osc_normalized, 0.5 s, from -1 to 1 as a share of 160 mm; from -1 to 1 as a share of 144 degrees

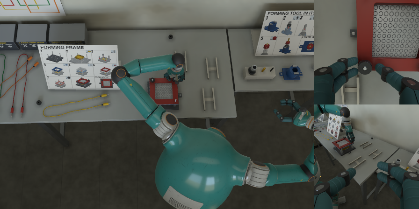R 399 -217 322, 23 86 -45, 97 -24 4, 40, tips 0 -29 146, 12 28 146, -12 28 146. L 377 334 106, 0 -1 -100, -47 88 -1, 32, tips 0 25 145, 12 -24 147, -12 -24 146. Base. Camera -351 137 1784, 31 12 -94, 47 -88 4

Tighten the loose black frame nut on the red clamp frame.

[0.000, 0.000, 0.000, 0.000, 0.000, 0.000, 0.36, 0.000, 0.000, 0.000, 0.000, 0.000, 0.000, 0.000, 0.000, 0.000, 0.001, -0.002, 0.001, 0.000, 0.000, -0.029, 0.80, 0.000, -0.064, -0.012, 0.000, 0.058, -0.011, 0.000, 0.054, -0.008, 0.000, 0.000, 0.000]
